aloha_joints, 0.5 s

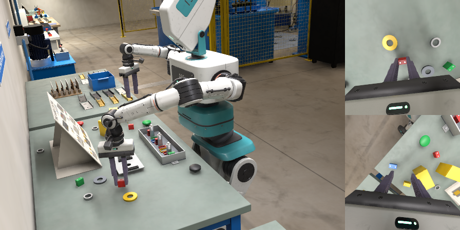R joints 92 117 -75 125 99 -105 -113, 214 -500 990, 0 0 -100, 85 53 0, 62. L joints 107 28 -123 80 110 -69 109, 540 185 884, 0 0 -100, 91 -42 0, 27. Torso joints 344. Base. Camera 851 1341 1606, -40 -84 -37, -89 46 -8
[1.872, 0.481, -2.144, 1.399, 1.925, -1.209, 1.908, 0.21, 1.614, 2.047, -1.304, 2.184, 1.735, -1.830, -1.973, 0.48, 0.344, 0.000, 0.000, 0.000]

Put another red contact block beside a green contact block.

[1.969, 0.504, -2.074, 1.428, 1.963, -1.342, 1.676, 0.12, 1.452, 1.924, -1.229, 2.313, 1.762, -1.710, -1.363, 0.39, 0.344, 0.000, 0.000, 0.000]
